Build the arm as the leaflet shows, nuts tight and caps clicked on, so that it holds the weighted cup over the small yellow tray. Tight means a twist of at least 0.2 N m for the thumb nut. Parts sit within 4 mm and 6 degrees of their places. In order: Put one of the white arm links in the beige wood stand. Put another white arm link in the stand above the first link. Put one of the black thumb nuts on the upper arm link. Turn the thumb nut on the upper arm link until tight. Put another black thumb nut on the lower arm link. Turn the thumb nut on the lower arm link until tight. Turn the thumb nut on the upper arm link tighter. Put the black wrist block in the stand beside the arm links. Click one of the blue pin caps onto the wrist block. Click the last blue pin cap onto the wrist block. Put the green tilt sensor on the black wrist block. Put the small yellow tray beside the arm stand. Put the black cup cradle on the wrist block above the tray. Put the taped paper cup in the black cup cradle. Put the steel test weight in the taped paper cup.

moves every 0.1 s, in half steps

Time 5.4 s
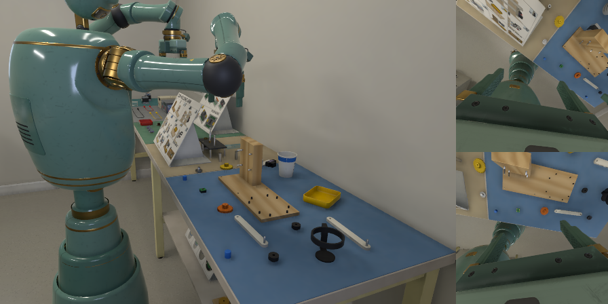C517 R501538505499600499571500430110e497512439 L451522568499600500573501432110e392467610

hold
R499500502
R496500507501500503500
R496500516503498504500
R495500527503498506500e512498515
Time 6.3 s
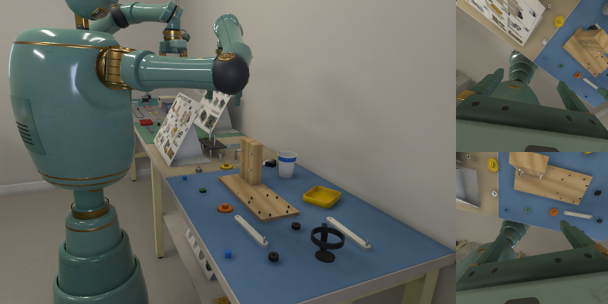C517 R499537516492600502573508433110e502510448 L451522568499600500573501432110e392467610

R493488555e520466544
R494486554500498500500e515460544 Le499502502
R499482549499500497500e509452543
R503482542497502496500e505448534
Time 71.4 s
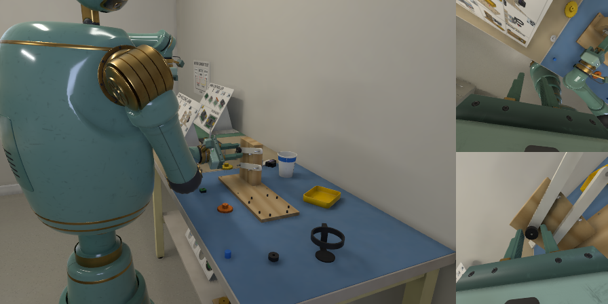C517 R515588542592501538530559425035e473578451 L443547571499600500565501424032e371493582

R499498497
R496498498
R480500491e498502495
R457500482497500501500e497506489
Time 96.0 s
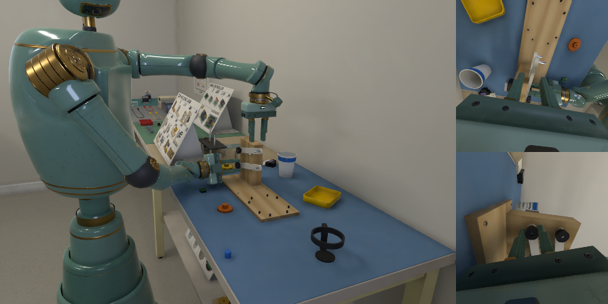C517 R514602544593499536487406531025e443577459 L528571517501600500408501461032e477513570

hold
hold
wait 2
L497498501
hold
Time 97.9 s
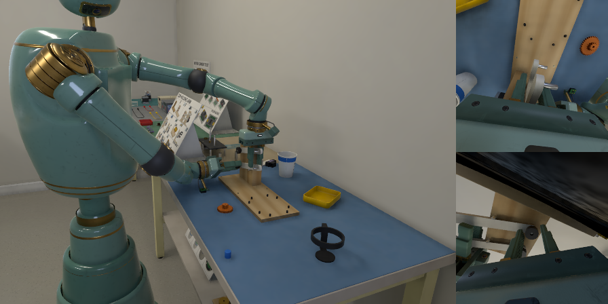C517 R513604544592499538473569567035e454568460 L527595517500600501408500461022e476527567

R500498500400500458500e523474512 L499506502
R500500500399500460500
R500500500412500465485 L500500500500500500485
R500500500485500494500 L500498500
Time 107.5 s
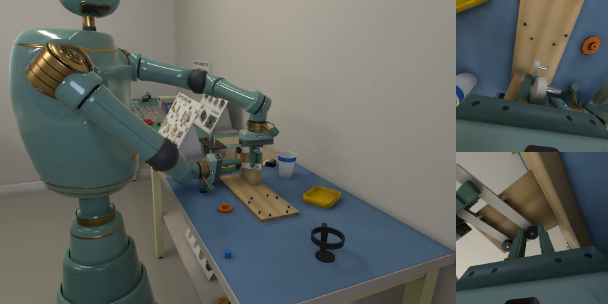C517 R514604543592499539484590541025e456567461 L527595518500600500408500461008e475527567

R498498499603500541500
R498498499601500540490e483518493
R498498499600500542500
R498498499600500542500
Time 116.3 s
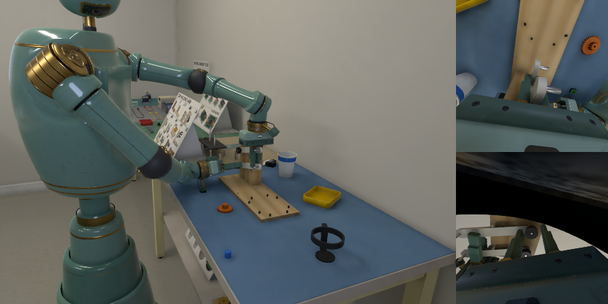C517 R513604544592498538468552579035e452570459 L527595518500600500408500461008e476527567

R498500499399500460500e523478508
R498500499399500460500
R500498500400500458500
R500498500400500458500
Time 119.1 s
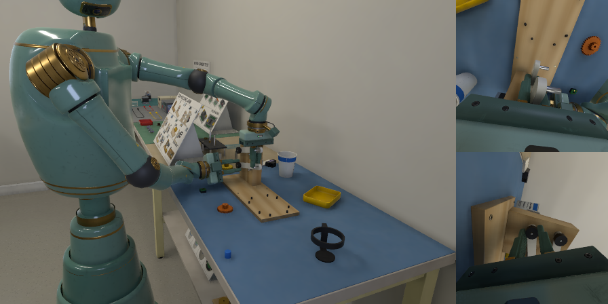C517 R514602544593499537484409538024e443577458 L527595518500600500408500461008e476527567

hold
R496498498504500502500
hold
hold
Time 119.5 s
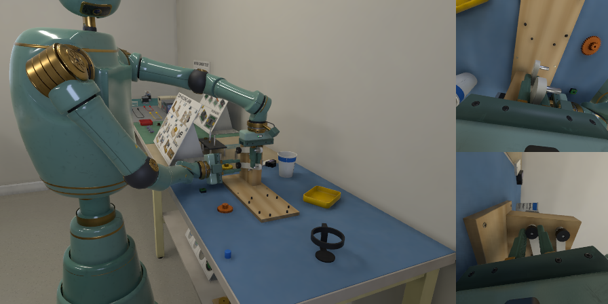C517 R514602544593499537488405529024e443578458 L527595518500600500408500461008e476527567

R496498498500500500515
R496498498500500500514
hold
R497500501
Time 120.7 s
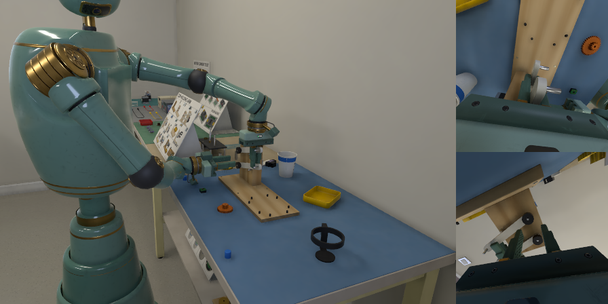C517 R507597542593499538462493592038e448575452 L527595518500600500408500461008e475527567

R498460499407500462500e538474493
R504462502407500462500e539468498
R510464503407500462500e541464504
R515474506407500462500e539460512
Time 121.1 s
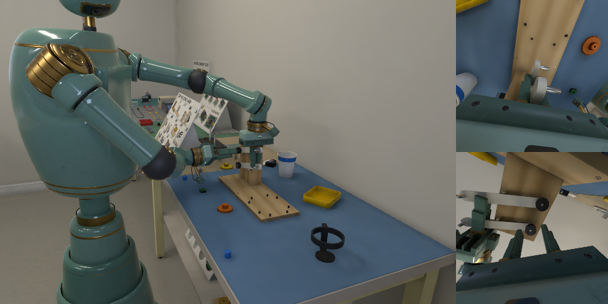C517 R508590541592499538471565571038e456568451 L527595518500600500408500461008e476527567

R522486509407500462500e537458520
R527492510407500462500e535456523
R523498508414500466497e531460523
R513498505448500479500
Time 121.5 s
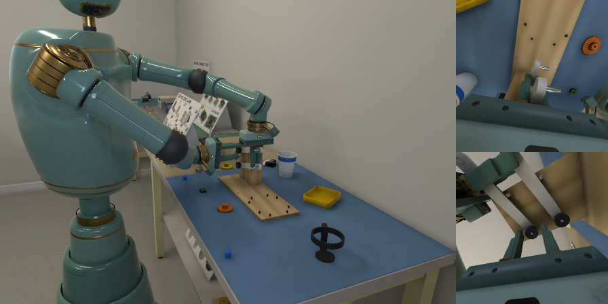C517 R514589543592499539494599515035e464559456 L527595518500600500408500461008e476527567

R504498502481500492500
R498498499
hold
hold
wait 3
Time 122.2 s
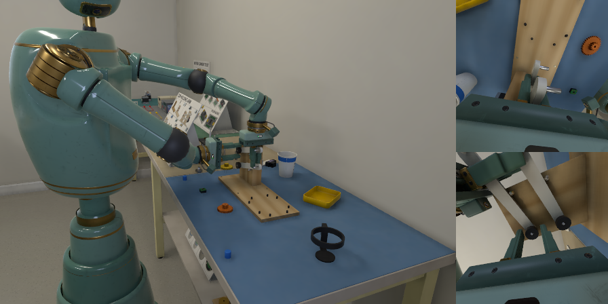C517 R514589543592500539495599512035e465558457 L527595518500600500408500461008e476527567

R498498499500500500485
hold
hold
hold
R497500501522500509500
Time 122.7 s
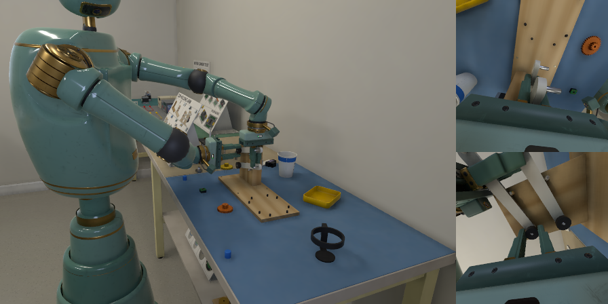C517 R514589543592500539495599512025e465558457 L527595518500600500408500461008e476527567

R497500501563500527490
R497498501590500536500
R497498501597500540500
R497498501598500541500
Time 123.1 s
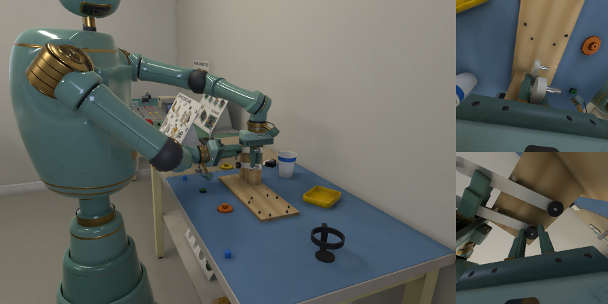C517 R514589543592499538474572564025e460565455 L527595518500600500408500461008e476527568

R497498501598500541500e474526493
R497498501598500538500
R497498501599500539500
R498496499599500539500
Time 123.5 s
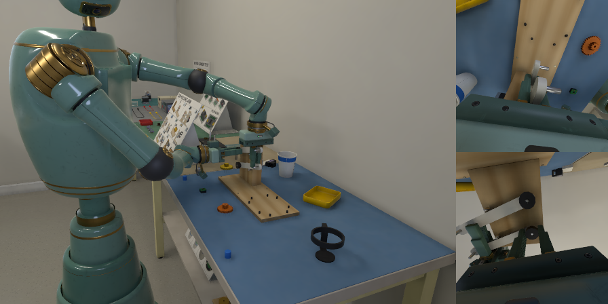C517 R514589544593498537463500593025e453571454 L527595518500600500408500461008e476527567

R496496498599500539500
R496496498598500541500e471522498
R496496498597500540500
R496496498598500538500
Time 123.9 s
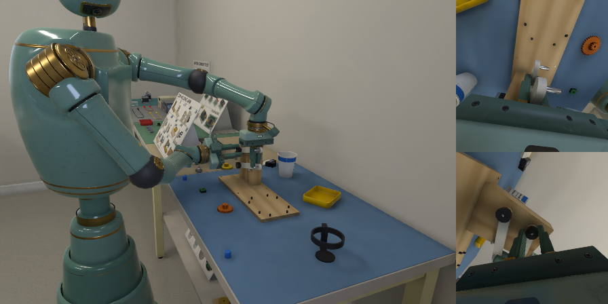C517 R513588545593499537474428564025e446576454 L527595518500600500408500461008e476527567

R496496498599500539500
R496496498599500539500e469518506
R496498498598500541500
R496498498598500541500
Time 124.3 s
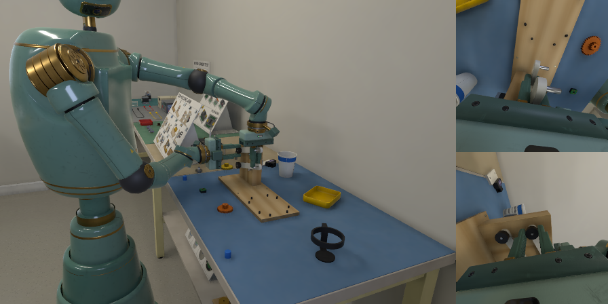C517 R514587544593500537501400496025e439580455 L527595518500600500408500461008e476527567

R498498499598500541500
R498498499576500531500e477508508
R496498498536500517500
hold
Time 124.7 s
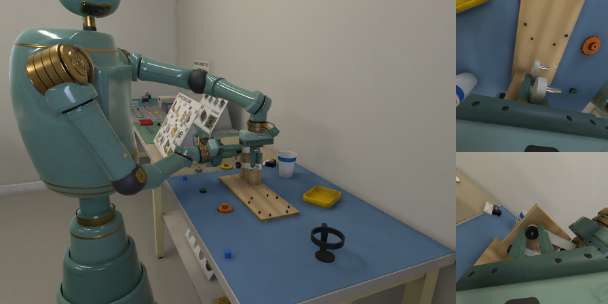C517 R514586543593500537521418447025e434582457 L527595518500600500408500461008e476527567

R496498498502500501500
hold
hold
R498498499500500500514 L498498499500500500522
R498498499500500500511
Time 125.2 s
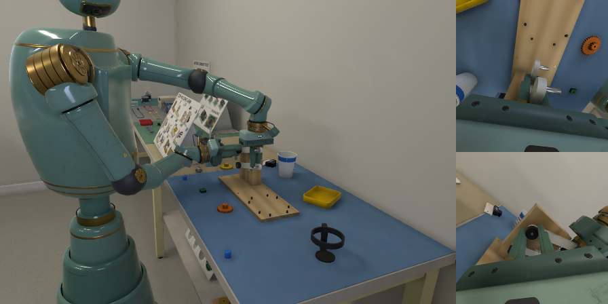C517 R514586543593500537521419446037e434582457 L527595518500600500408500461023e476527567

R498500499
hold
R490500497 L499486502
R475498491 L500462500
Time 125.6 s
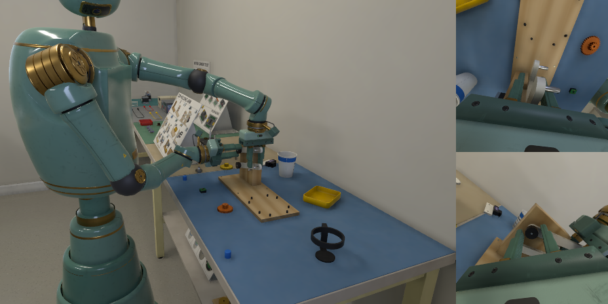C517 R513586543593501537522419446036e434582456 L527594518500600500408500461030e476526568

R462494487 L500438500
R456490486 L499420497
R460488486 L499412497e506444506
R471490487 L500410500
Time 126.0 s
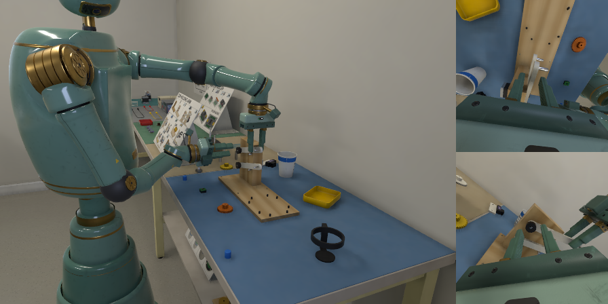C517 R505585540593501537522419446036e428585452 L527578517500600500408501461030e477517570

R481492492 L499424502
R490496497 L498448504
L499470502
L500486500
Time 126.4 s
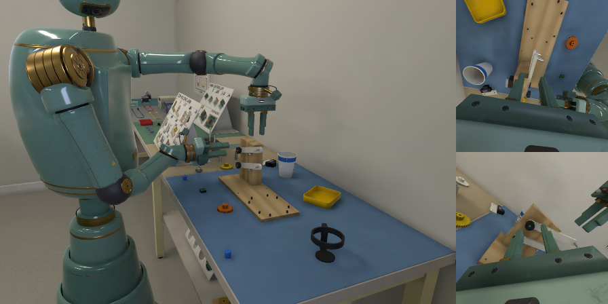C517 R502584539593501537522419446036e426586451 L527565518500600500408500461030e477510571

hold
L498498499
hold
hold
L500500500
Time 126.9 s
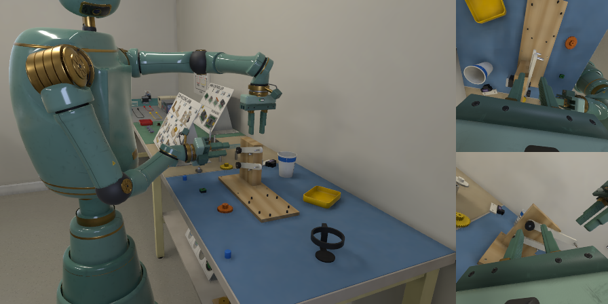C517 R502584539593500537522419446036e426586451 L527565518500600500408500461030e477509571

R501490489
R503474472
R505456444e508498447
R509444414e508494421
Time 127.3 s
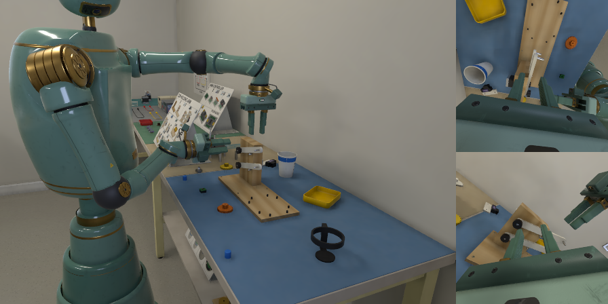C517 R503577530593501537522419446036e427586445 L527565518500600500408500461030e477509570

R511438395e507490406
R511440390e505484401
R513440389e505476401
R513438389e505466401
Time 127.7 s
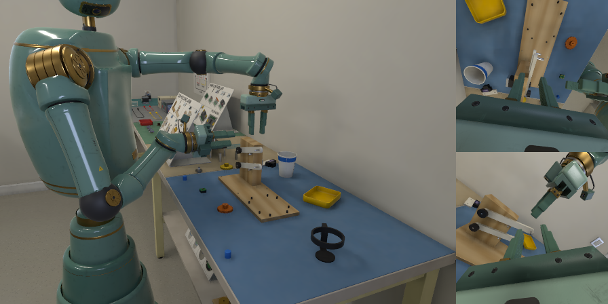C517 R506564506593501537522419446036e428583423 L527565518500600500408500461030e477509570

R512436388e503458400
R514438388e501448399
R514438388e498436397
R512436388e492424396
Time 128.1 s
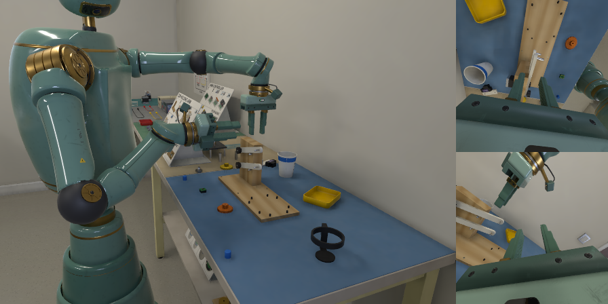C517 R509551481593501537522419446036e428571400 L527565518500600500408500461030e477509570

R509436389e482412398
R509438389e473398402
R511440390e462386410
R512444388e453378423
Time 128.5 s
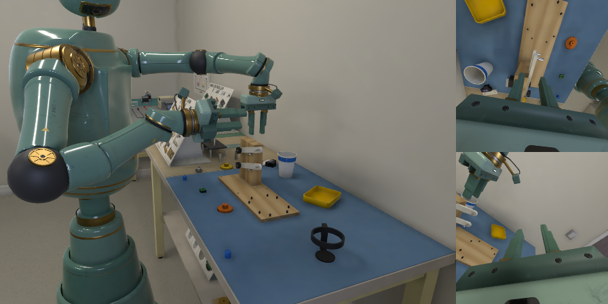C517 R511538457593501537522419446036e422549378 L527565518500600500408500461030e477509570

R511448397e452374436
R508452412e456380454
R504460432e466390471
R503474456
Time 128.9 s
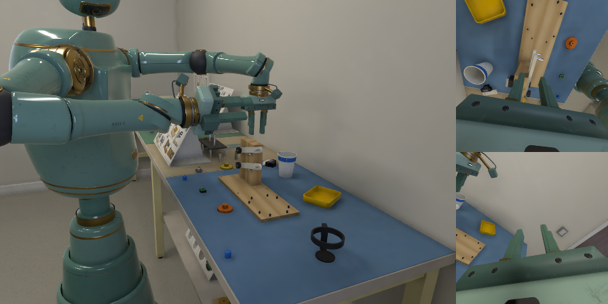C517 R512528439593501537522419446036e413522368 L527565518500600500408500461030e477509570

R502484474
R501492489
hold
hold
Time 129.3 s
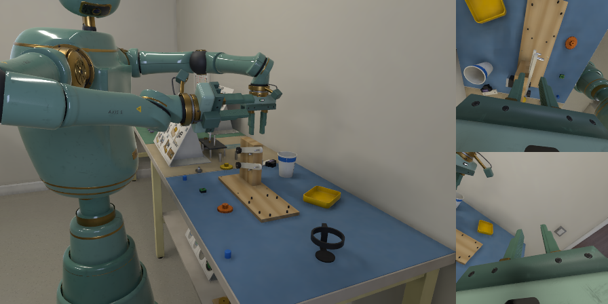C517 R513527437593501537522419446036e412514367 L527565518500600500408500461030e477509570

L498504526500494500504
L496510550500488500511
L494514554500488500500
L495512540500492500500
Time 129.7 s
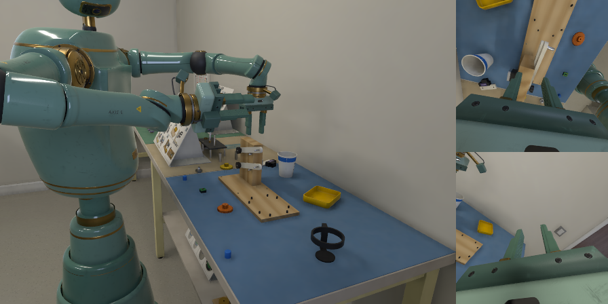C517 R513527437593501537522419446036e412514367 L527567527500600500411500454041e476510578

L496506520
L499502506
hold
hold
hold
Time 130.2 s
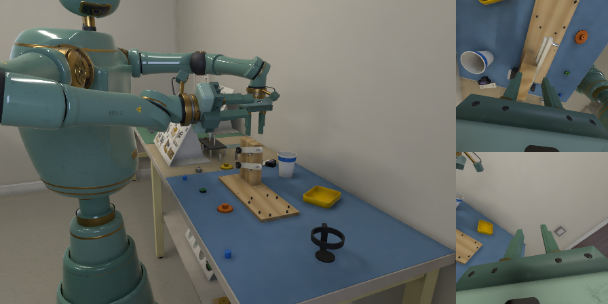C517 R513527437593501537522419446036e412514367 L527568529500600500411500454041e476511581

B503500500
B508501500
B513502500
B517503500
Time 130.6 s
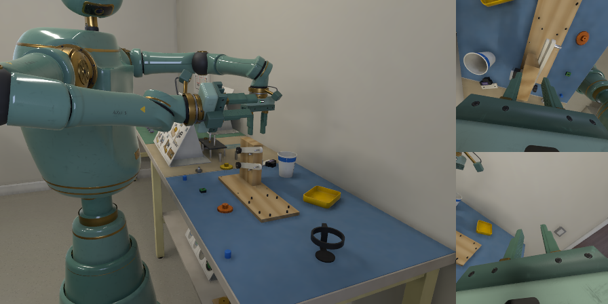C517 R516527438593500537521419446036e415514367 L529568529500600501411500454041e479511581

B521503500
B524503500
B525503500
B524503500
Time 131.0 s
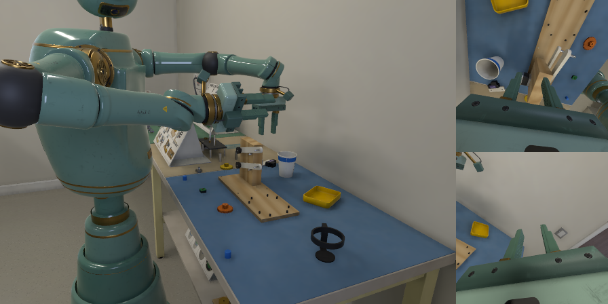C517 R526527439593500537522419446036e425514369 L540568531500600501411500454041e489511583

B523503500
B520503500
B516503500
B511502500
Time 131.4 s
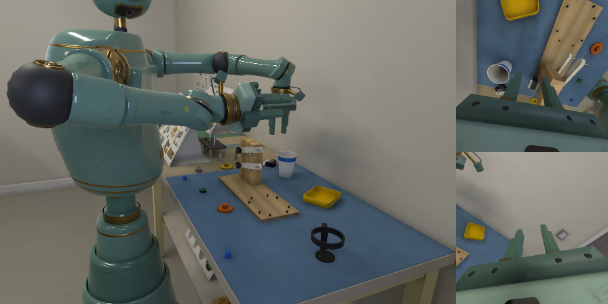C517 R535527441593501537522419446036e434514371 L549568532500600500411500454041e497511584

B506501500
hold
hold
hold
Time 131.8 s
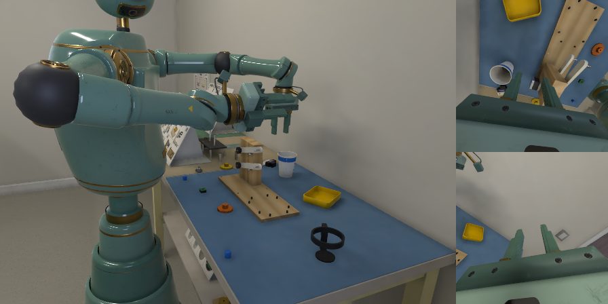C517 R536527441593500537522419446036e435514371 L550568533500600501411500454041e499511585

hold
L500500504500500500509
L499508524500496500500
L497518548500492500515
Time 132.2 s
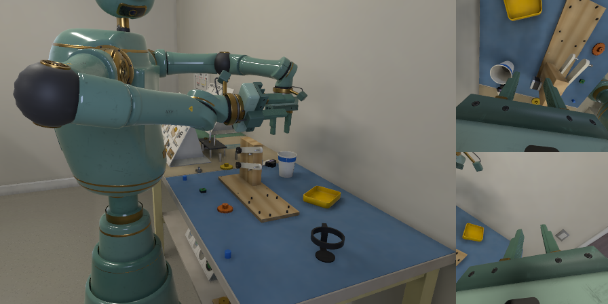C517 R536527441593500537522419446036e435514371 L550569535500600501412500453050e498511586

L496530580500490500500
L496538602500486500514
L496542611500486500500
L495542613500486500516
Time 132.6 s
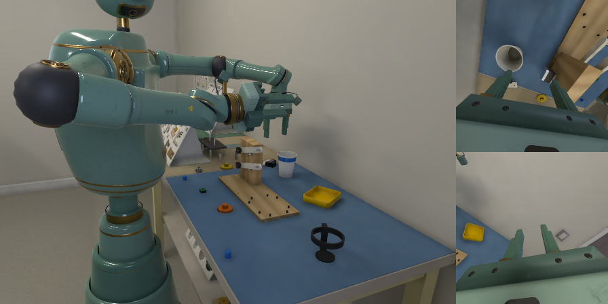C517 R536527441593501537522419446036e435514371 L549577555500600500417500445079e493515602

L496540611500484500500
L496540611500484500509
L495544608500484500500
L494550605502484501500
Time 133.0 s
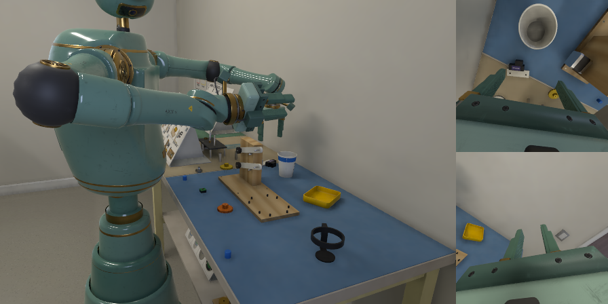C517 R536527441593501537522419446036e435514371 L548586579500600500424500435104e485521615

L494558583503486499500
L496562554501488498500
L498550529500492500500
L499534511
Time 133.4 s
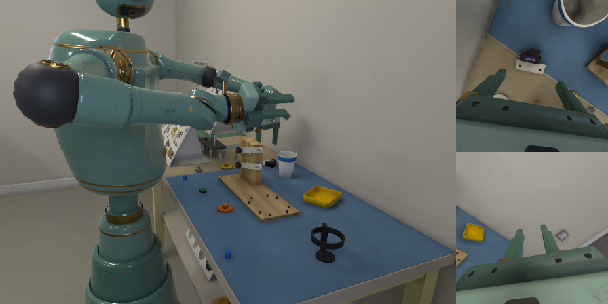C517 R536527441593501537522419446036e435514371 L548599593500600501430500429104e481527618

L498516499
hold
hold
L500500500
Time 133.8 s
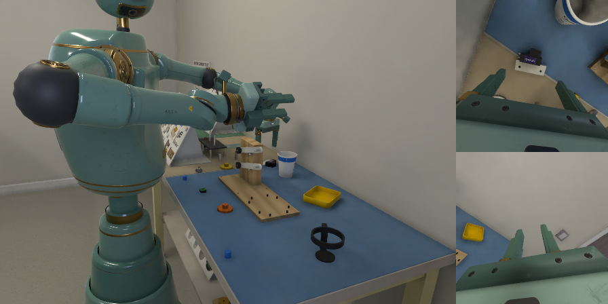C517 R536527441593500537522419446036e435514371 L547601593500600501430500429104e481528618

hold
hold
hold
L498524504500498500500
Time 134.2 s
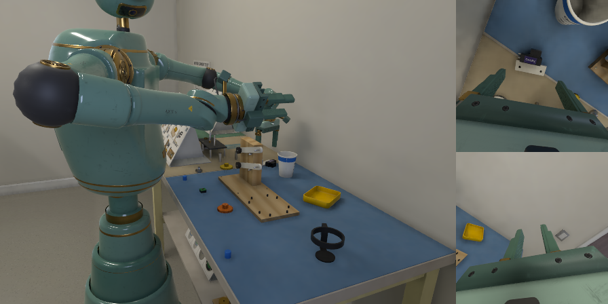C517 R536527441593500537522419446036e435514371 L548601593500600501430501428104e481528618

L499550506e504518488
L500562504
L501562503
L500550500
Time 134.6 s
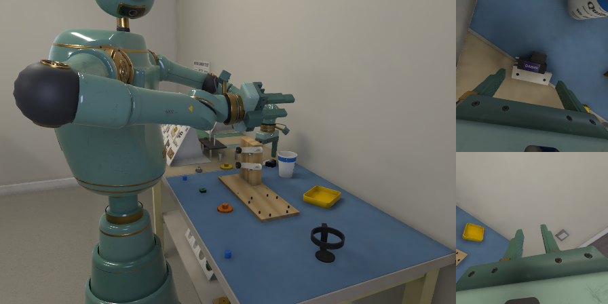C517 R536527441593501537522419446036e435514371 L548615594499600501431500428104e483534614

L499534502
L497516501
L497504501
L499500502
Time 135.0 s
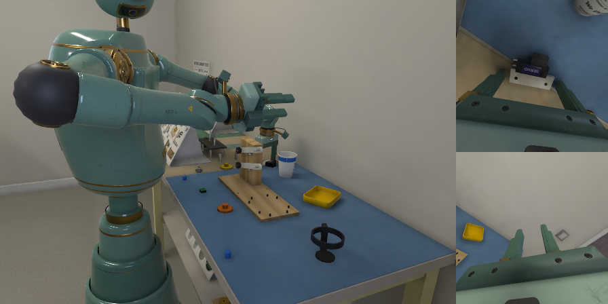C517 R536527441593501537522419446036e435514371 L547618594500600501431500428104e483536613

hold
L500500500501500498475
hold
hold
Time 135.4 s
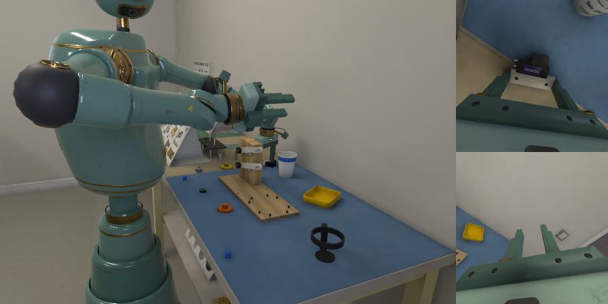C517 R536527441593500537522419446036e435514371 L547618594500600501431501428084e482536613

L500498500500500500492
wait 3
L498478499
L498454499
L500428500498500499500
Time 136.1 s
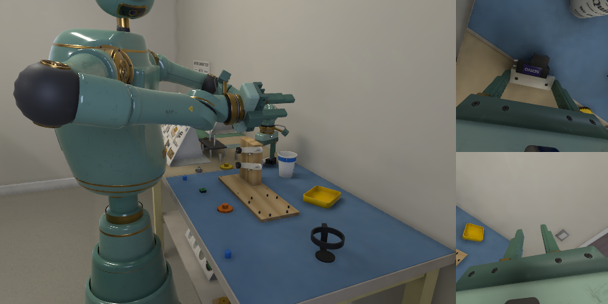C517 R536527441593500537522419446036e435514371 L547614594501600501431502428084e482534615

L501410498498502495500
L501404480501510480500
L501406464503516468500
L498422456503516468500
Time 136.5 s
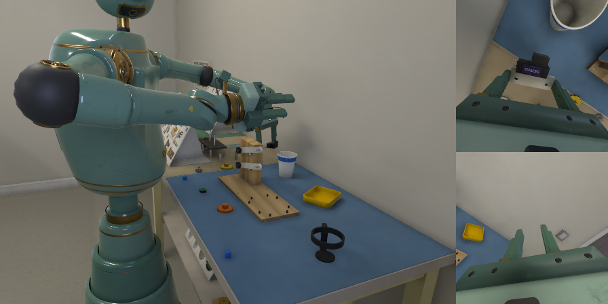C517 R536527441593500537522419446036e435514371 L548594590515599502427513433084e477525624

L497440458503514472500e481474524
L499460468501510480500
L500474479500506487500
L499488488
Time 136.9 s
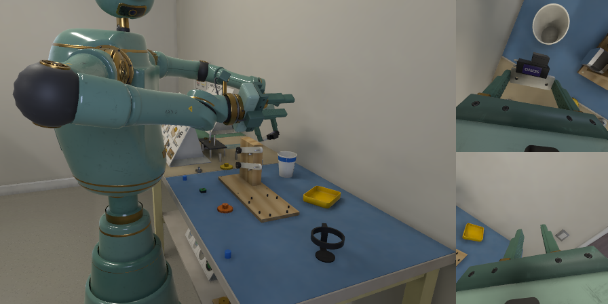C517 R536527441593500537522419446036e435514371 L547584583531595502425526439084e474521627

L498494495
hold
hold
hold
B499499501
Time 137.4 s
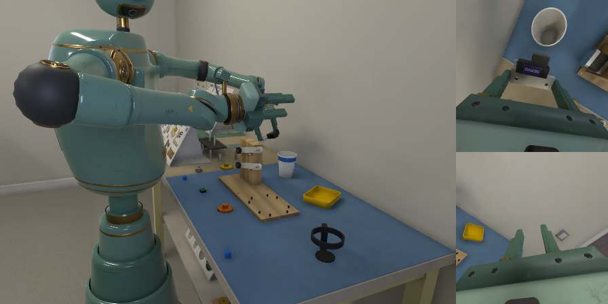C517 R536527441593501537522419446036e435514371 L547583582532595502425526439084e474521627

B497494506
B493488512
B489482518
B485476524
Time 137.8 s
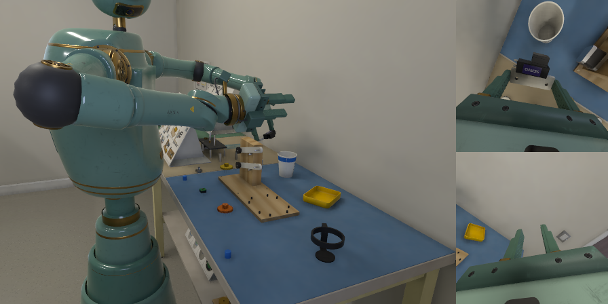C517 R536527441592501540523419447036e437514367 L542584582532595503427526437084e467521624

B483471529
B481467532
B479464535
B478462538
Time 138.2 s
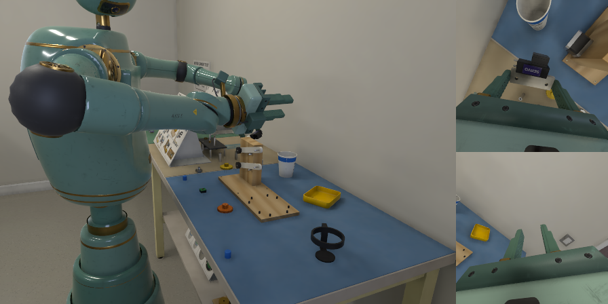C517 R534527438588501548528419449036e443514355 L527584579531595506434526430084e448521614

B477461539
B477461538
B478463536
L500500500 B480466534
